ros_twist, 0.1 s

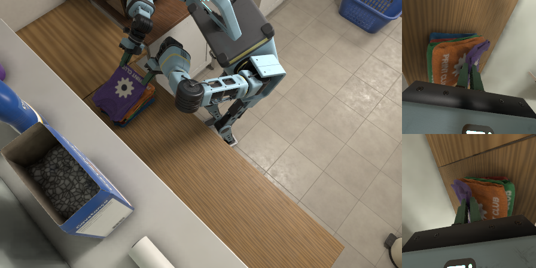R 540 -136 1060, 69 28 -67, -61 -27 -75, 7. L 479 2 1060, 75 12 -65, 61 27 75, 7. Base. Camera 557 750 2134, -18 -35 -92, -91 41 2

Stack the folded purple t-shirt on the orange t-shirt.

right_twist: {linear: {x: -0.044, y: -0.026, z: -0.105}, angular: {x: 0.06, y: -0.14, z: -0.01}}
right_gripper: {position: 0.006}
left_twist: {linear: {x: -0.041, y: -0.014, z: -0.102}, angular: {x: 0.06, y: -0.09, z: 0.00}}
left_gripper: {position: 0.006}
cmd_vel: {linear: {x: 0.000, y: 0.000}, angular: {z: 0.00}}
